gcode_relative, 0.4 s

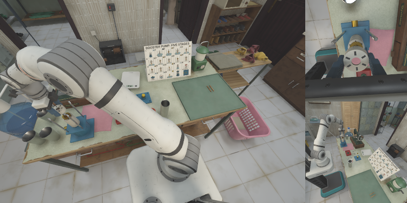R 451 495 277, 0 0 -100, 100 -4 0, 52. Base. Camera -6 129 801, 56 -17 -81, -30 -96 0

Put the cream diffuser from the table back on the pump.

G91 G1 X0.2 Y1.0 Z-11.8 A0.0 B0.0 C0.0 S42.8
